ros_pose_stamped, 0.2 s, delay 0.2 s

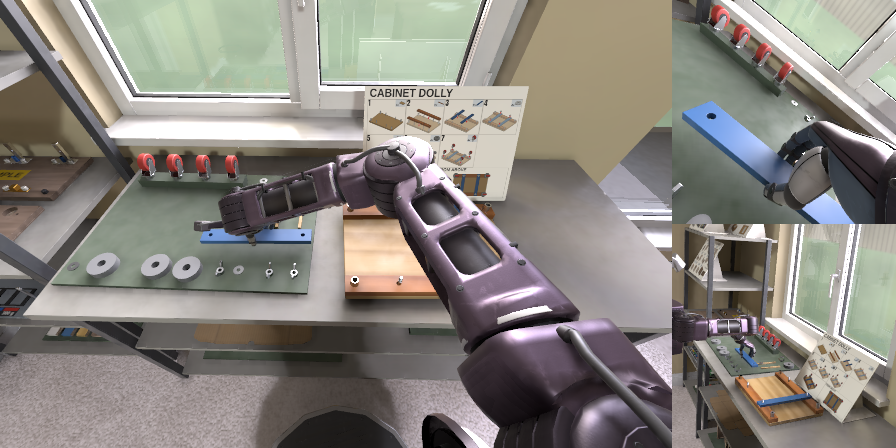R 567 61 55, 3 11 -99, 97 -22 0, 30, tips 13 16 104, 18 59 105, 3 59 106, -10 60 102, -23 54 92. Base. Head -15 49. Camera 127 -20 556, 63 -17 -75, -26 -97 0
pose: {position: {x: 0.5668, y: 0.0610, z: 0.0547}, orientation: {x: -0.781, y: -0.623, z: -0.044, w: 0.033}}
gripper: {position: 0.0304}
thumb: {thumb_x: 0.0132, thumb_y: 0.0163, thumb_z: 0.1045}
index: {index_x: 0.0181, index_y: 0.0594, index_z: 0.1053}
middle: {middle_x: 0.0031, middle_y: 0.0592, middle_z: 0.1056}
ring: {ring_x: -0.0102, ring_y: 0.0596, ring_z: 0.1019}
little: {little_x: -0.0234, little_y: 0.0544, little_z: 0.0920}
base: {forward: 0.0000, left: 0.0000, turn_left: 0.000}
head: {pan: -0.261, tilt: 0.854}

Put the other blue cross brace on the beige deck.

pose: {position: {x: 0.5441, y: -0.0113, z: 0.0778}, orientation: {x: -0.650, y: -0.758, z: -0.032, w: 0.042}}
gripper: {position: 0.0156}
thumb: {thumb_x: 0.0143, thumb_y: 0.0417, thumb_z: 0.0967}
index: {index_x: 0.0175, index_y: 0.0446, index_z: 0.1012}
middle: {middle_x: 0.0034, middle_y: 0.0500, middle_z: 0.1030}
ring: {ring_x: -0.0100, ring_y: 0.0571, ring_z: 0.1013}
little: {little_x: -0.0234, little_y: 0.0537, little_z: 0.0919}
base: {forward: 0.0000, left: -0.0002, turn_left: 0.000}
head: {pan: -0.259, tilt: 0.854}
